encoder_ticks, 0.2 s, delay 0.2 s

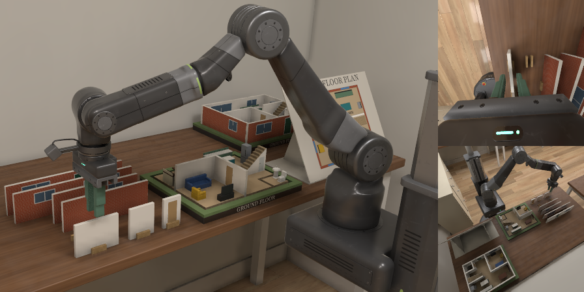R joints -74 53 55 0 72 -15, 301 598 905, 0 0 -100, 100 -1 0, 23. Torso joints 410. Base. Camera -667 1121 1460, 70 -63 -35, -65 -76 6
1208,2650,2677,2047,2865,1874,23,410,0,0,2048

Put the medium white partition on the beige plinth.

1210,2661,2689,2047,2841,1869,23,410,0,0,2048
